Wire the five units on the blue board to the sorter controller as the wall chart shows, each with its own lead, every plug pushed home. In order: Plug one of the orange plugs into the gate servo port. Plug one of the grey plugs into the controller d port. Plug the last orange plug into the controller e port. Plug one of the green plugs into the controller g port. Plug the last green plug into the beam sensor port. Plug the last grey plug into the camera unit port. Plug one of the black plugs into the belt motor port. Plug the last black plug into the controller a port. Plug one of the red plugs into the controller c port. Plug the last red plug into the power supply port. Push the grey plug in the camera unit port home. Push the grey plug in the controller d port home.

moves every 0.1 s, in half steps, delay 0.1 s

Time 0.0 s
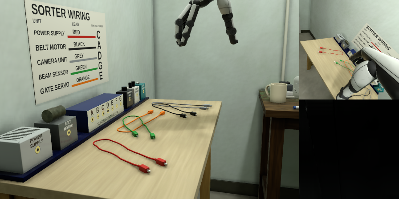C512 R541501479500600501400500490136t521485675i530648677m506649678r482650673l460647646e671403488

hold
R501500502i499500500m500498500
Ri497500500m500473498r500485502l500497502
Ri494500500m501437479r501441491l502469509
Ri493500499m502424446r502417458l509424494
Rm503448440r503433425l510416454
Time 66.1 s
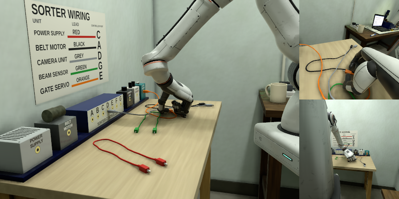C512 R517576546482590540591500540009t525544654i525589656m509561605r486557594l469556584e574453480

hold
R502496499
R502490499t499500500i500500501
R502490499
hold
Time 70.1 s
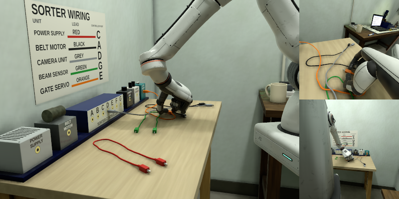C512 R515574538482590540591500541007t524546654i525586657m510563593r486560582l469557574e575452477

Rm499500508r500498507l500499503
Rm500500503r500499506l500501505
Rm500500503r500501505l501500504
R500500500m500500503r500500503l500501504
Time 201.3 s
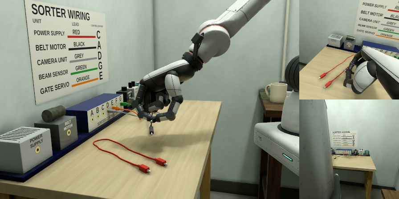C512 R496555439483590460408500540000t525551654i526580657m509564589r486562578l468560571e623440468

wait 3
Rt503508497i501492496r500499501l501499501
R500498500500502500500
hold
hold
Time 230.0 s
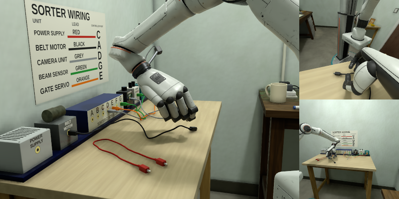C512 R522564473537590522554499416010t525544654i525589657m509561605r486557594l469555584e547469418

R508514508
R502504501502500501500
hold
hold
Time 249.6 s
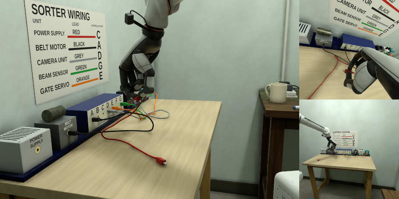C512 R487544464510597477439524575000t524552653i527580657m510564589r486561579l469559572e578443390

R490508548514546529500
R491508542516542529500
R490510534517534524500
R490510525515528519500
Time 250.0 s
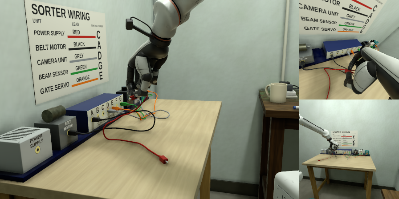C512 R484546475483598487464506593000t524552653i527580657m510564589r486561579l469559572e580443389

R489510522513524517500
R491510519512520515500
R492512517511518511500
R490512515511518510500
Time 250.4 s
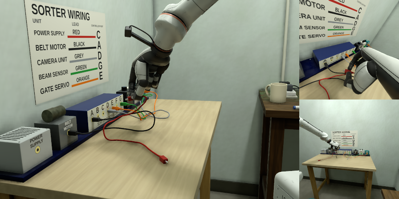C512 R481548481469595500481494598000t524552653i527580657m510564589r486561579l469559572e580443388

R490514515511518510500t503518492
R486516518513520509500
R484518519513522509500
R480520520513524511500
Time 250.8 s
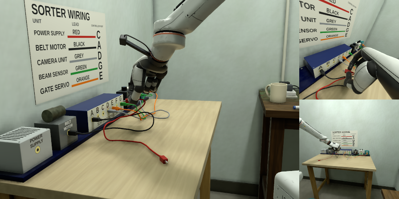C512 R478551486463592512496485599000t524552654i527580657m510564589r486561579l469559572e577444390

R474528526515530508500
R461542533518538505500
R454548531516536504500
R460546521511526501500
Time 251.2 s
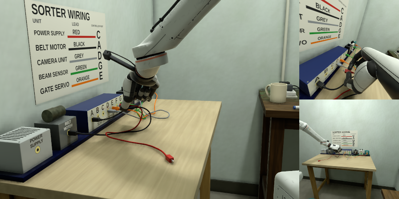C512 R471557494463588531521475595000t524552654i527580657m510564589r486561579l469559572e564449395

R472534512506514500500t503520490i503480488
R483522505
R492510502t503518492i503481490
Rt502513494i502485492m500501498r499501499l500501499
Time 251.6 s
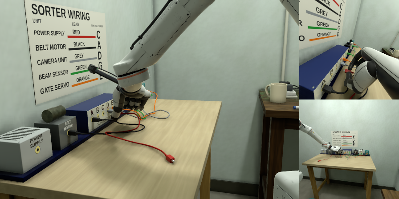C512 R466564497466586537529472591000t524552654i526580657m510564589r486561579l469559572e552456400

Rt502509496i502489494r499501498
R501498498r500501499
Rm500500501
Rr500500501l501499501
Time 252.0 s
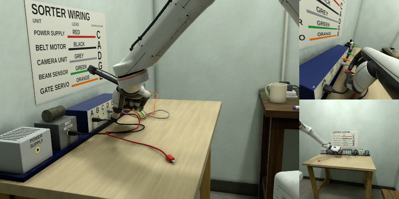C512 R466564497466586537529472591000t524551654i526580657m510565588r486562578l468560571e552456400

R498498501500502500500
R490498501501508502500
R481498499501514504500
R479498499501514504500
R480498501501510502500t502512495i503487493
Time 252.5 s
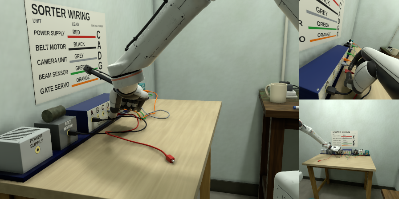C512 R463564497466586539535472590000t524551654i526580657m510565589r486561579l468559572e549458400

R484498502t502514494i503485492
R488498503t502513495i503486493
R490496503t502511496i502489494r500500499
R492498502t501510496
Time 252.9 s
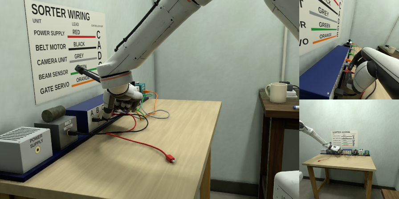C512 R459564498468585541539473588000t524551654i527580658m510565589r486561579l468559572e545461401

R494498502i501489494
Rt502511495i501487493
Rt503513494i502485491
Rt503516493i503483490
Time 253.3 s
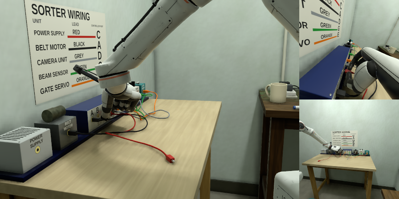C512 R458564499468585541539473588000t524552654i526580658m510565589r486561579l468559572e545461401

Rt503518491i504481488
Rt504521490i505479487
R496498499
R496498499502502499500
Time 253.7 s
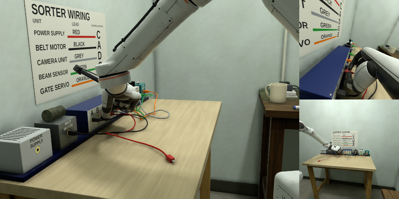C512 R458564499467585541539473588000t524552654i526580658m510565589r486561579l468559572e545461401

R494498500
R492500500501502502500
R490500501501502502500
R488500501501502502500
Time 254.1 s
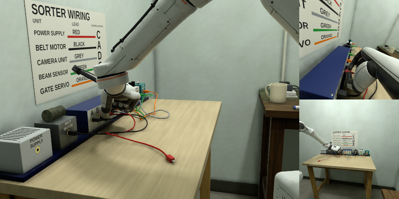C512 R458564499468585542541472587000t523552654i526580658m510565589r486561579l468559572e544462401

R488500501500502500500
R486498502500502500500
R485500500501502502500
R485500500501502502500
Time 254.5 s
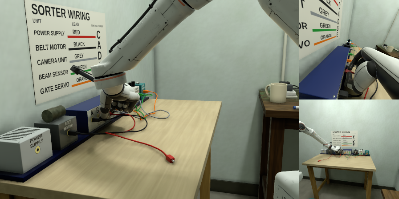C512 R457564499468585543543472586000t522552654i526580658m510565589r486561579l468559572e543463402

R490500501500502500500
R489500499500502500500
hold
hold
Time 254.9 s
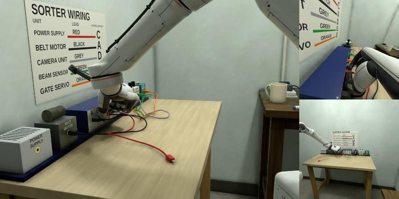C512 R456564499469584544546473585000t522552654i526580658m510565589r486561579l468559572e541464402

R494500500501496498500
R498498499501492498500
R498500499499494498500
hold
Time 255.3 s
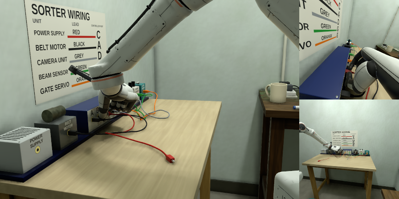C512 R456564499468584544543472586000t522552654i526580658m510565589r486561579l468559572e542464402

hold
R499500498t504514494i503484491
R501500498t501504499i501495498
Rt500499500i500501500
Rt500498500
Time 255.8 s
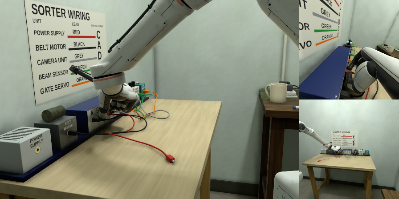C512 R456564499468584543542472586000t522552654i526580658m510565589r486561579l468559572e542463402

R501500498t500498500i500502500
R501496498t500497500i500502500
R502484493t500494500i499507499m500499503r500499502l500499502
R509468487500498500500t501494500i499508498m500499508r500498506l501498505
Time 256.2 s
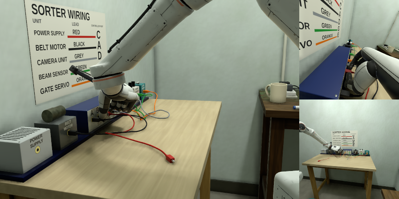C512 R456564499468585543542472586003t522550654i525584658m510565589r486561579l468559572e542463402

R526458474498492501500t502497501i499505499m499499508r500497510l502496506
R542456464496482501500i500501500m499500509r500499506l501498507
R551460457491466498500t501500500i500499500m500499508r500500505
R553468452484454494500i500498500m500500503r500500503l500500505
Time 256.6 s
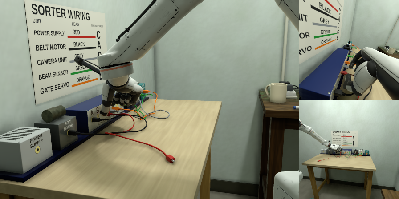C512 R461557494465585540536473589011t524545655i524591657m509563598r486558588l470556579e551456397

R548476456479454491500m500500503r500500503l501500502
R540480458478456489500m500500503r500500503l501500502
R529484467482464488500m500500503r500499502l501500502
R520488476485472490500m500500502r500499502
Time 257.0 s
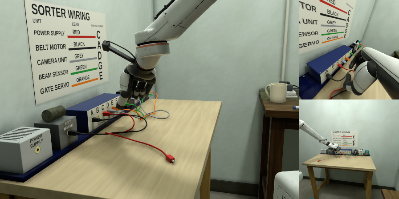C512 R471552483462591516503484599010t524544654i525589657m509562604r486558592l470556583e571445391

R517492479487476489500
R515492479489476489500
R515492479489476489500
R515494479489476489500
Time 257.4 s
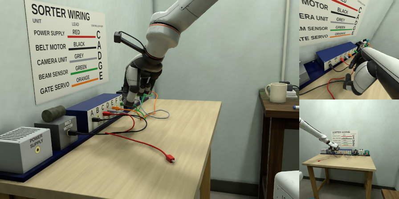C512 R475550477468595500483494598010t524545654i525589657m509562605r486557593l470556585e577443389

R515494477491474488500
R516494475490470486500
R517496473490468486500
R520496468492464486500
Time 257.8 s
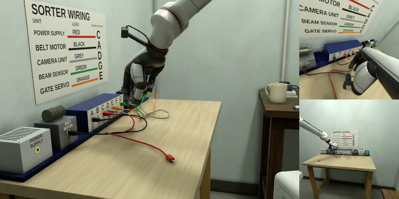C512 R479550471479597488464504593010t524545654i525589657m509562605r486557593l470556585e580443388

R521496461492460486500
R522496457493456489500
R523500456494456493500
R525502456495456497500
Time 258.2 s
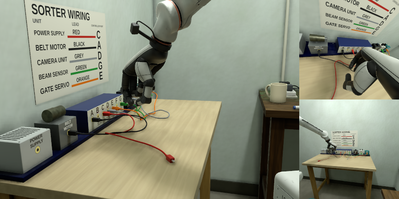C512 R485550462494598479440513579010t524545654i525589657m509562605r486557593l470556585e582442387

R527504455494454500500
R527504455493456504500
R528506457492458510500
R526508460491458513500
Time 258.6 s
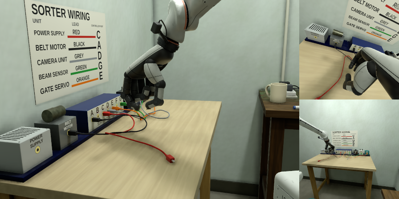C512 R491550452503597476417515553010t524545654i525589657m509562605r486557593l470556585e585442386

R524510460488458516500
R524514458484456517500
R526518458483454515500
R522522459481450513500
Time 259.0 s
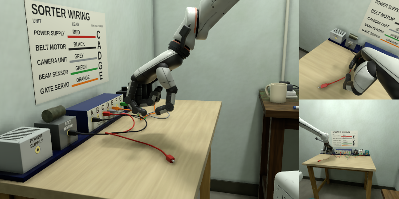C512 R497553442501595470403508522010t524545654i525589657m509562605r486557593l470556585e585442387

R520528457480448512500
R516534460483452507500
R511536464486454504500
R505536472492462500500
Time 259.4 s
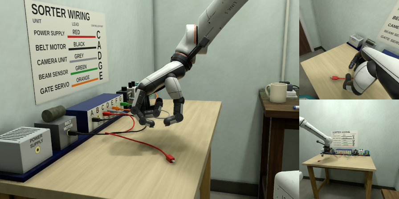C512 R502559433506592461401500485010t524545654i525589657m509562605r486557593l470556585e579445397

R501536479495470497500
R499528488497484497500
R500520494498494499500
hold
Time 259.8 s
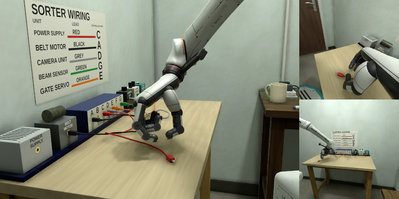C512 R503566428516590460407500463010t524545654i525589657m509562605r486557593l470556585e572449405

hold
hold
R506502490
R513504480
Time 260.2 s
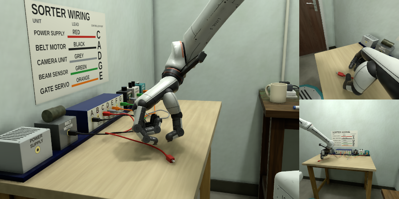C512 R503567428516590459407500463010t524545654i525589657m509562605r486557593l470556585e571449406

R516512475
R516520475500502500500
R513526480
R509526487
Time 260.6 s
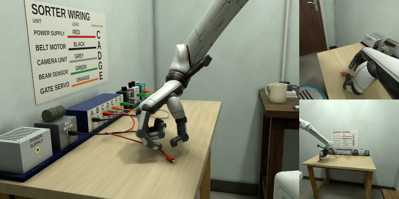C512 R506570423516590459407500463010t524545654i525589657m509562605r486557593l470556585e573448404

R505526495
R501520498
R502512499
R502506499
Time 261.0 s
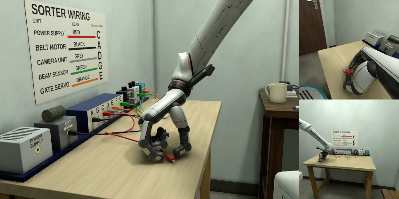C512 R507576422516590459407500463010t524545654i525589657m509562605r486557593l470556585e571449405

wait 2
R501504498t500502501i500497500
Rt501504501i501495500
Rt500504500
R501506498t500503500i501495500
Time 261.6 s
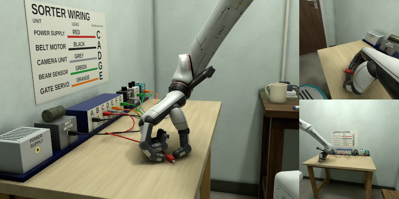C512 R507576422516590459407500463007t525546654i525587657m509562605r486557593l470556585e571450406

Rt499503500i500495500
Ri500495500
Rt499503500i500495500
Rt500505498i501494497m500500498r500500499l500500498
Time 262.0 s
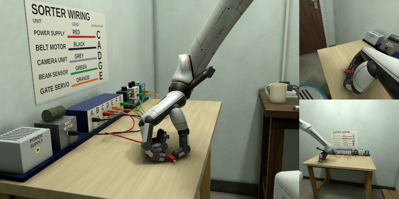C512 R507576422516590459407500463001t525549654i526581657m509562605r486557593l470556585e571450406

Rt501512494i503488493m500499495r500500496l500500496
R501502498t502518491i504483489l501500496
R503486497m500500495r500500496l501501496
R507468496t501519491i503481489m500500495r500500496l501501496
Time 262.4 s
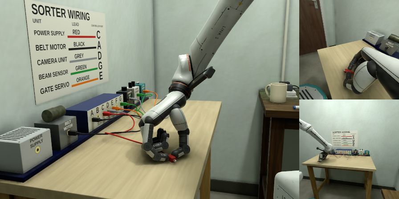C512 R507577422516590459407500463000t526551653i526579656m509561601r486557590l470556581e571450406

R516446490500506500500t501515493i503485492r500500496
R524432483500512500500t500511496i501488494m500500496r500501496l500501497
R520432480504528501500t501508497i500491495m500500496r500501496l500501497
R509438479506544500500t502512495i502488493m500500496r499501496l500501497
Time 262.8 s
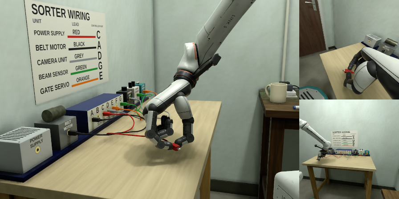C512 R510566419514590459405500468000t524551654i526580656m509562596r486558585l470557577e578445397

R498446476509550502500t502514494i503486492m500501496r499501496l500501497
R487458476515550500500t502516492i503483490
R481468476518548497500t503519491i504481489m500502498r500502498l500501498
R478476479518546497500
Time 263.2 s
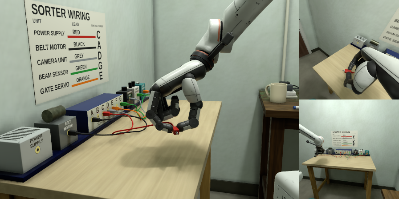C512 R509555415499593464400500504000t524551654i526580657m509563590r486559581l469558573e596440374

R477482483516540498500m500501499r500502499
R475486486514534496500i504481488
R476490488512528497500
R478490489510524497500
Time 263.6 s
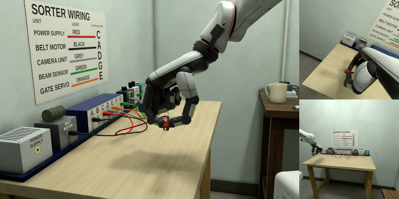C512 R503551412493597476406501535000t524551654i526579657m509564589r486561579l469559572e611442362

R481492493508522498500
R481494493506520498500
R481496493504520499500
R481496493504520499500
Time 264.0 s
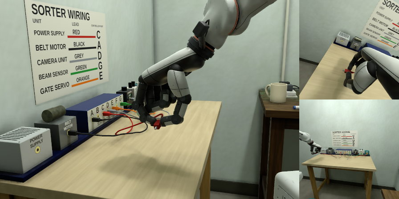C512 R499550411491598483414501551000t525551654i527580657m509564589r486561579l469559572e616443362

R479496493502522499500
R478498494502522499500
R478500494501522498500
R475500492500524500500
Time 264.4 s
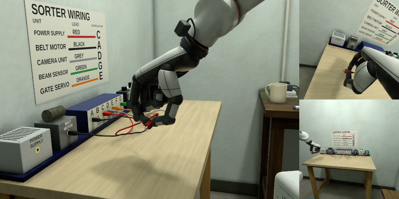C512 R494549409489598487423500564000t525551654i527580657m509564589r486561579l469559572e617443366

R471500493499528502500
R467500494497532503500
R460502496495538505500
R455506495494542510500
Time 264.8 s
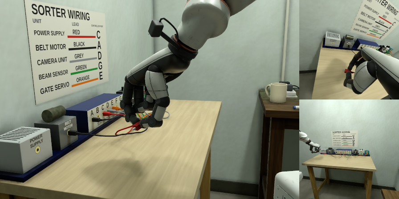C512 R488549408485598488439500579000t525551654i527580657m509564589r486561579l469559572e611442371

R451510495495544512500
R445512496494546516500
R439516496495548518500
R433520497495550520500
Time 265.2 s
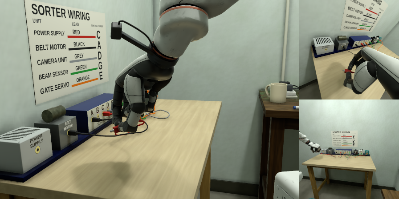C512 R476551407472596491469500595000t525551654i527580657m509564589r486561579l469559572e598440374

R421528500497552519500
R412534503501552518500
R413536507502548514500
R418536510502540508500
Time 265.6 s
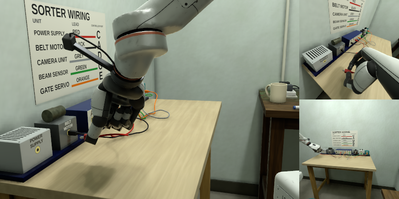C512 R458556408458591503507500600000t525551654i527580657m509564589r486561579l469559572e573443374

R431532512501528504500
R447526512501516502500
R464516512501508502500
R477510508t504518491
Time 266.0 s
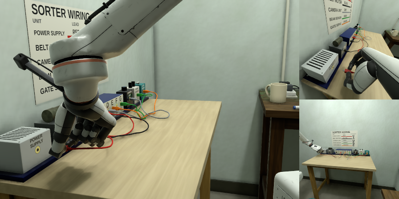C512 R442563411457589514530500595000t525551654i527580657m509564589r486561579l469559572e551452372

R489504505
Rt504516492i503483489
Rt503512494i502487492m500500499r499501499l500501499
Rt502508496i502491495m500501498r499502498
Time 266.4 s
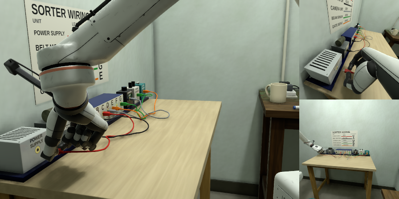C512 R438565412457589515531500595000t525551654i526579657m509564589r486561579l469559572e547455372

Rt501508497m500500499r499501499
Rl501500500
R496498501499500498500m500500501l501499501
R486496502496500493500
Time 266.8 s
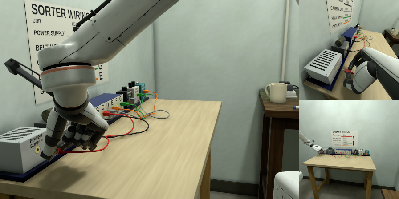C512 R438565412456589514531500595000t526550654i526579656m509564588r485562578l468560571e547455372

R478496504495500489500
R479498506495500491500
R483498505498500494500t502510496i502490495r500500501
R489498505t501509496i501491495
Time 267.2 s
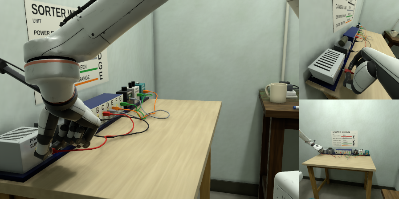C512 R434565413462592512531500595000t526550654i526579656m509565588r485562579l468559572e543457373

R489496505t501508497i501492496
R489498505r500500499
R493498504
Rt501509496i502491495
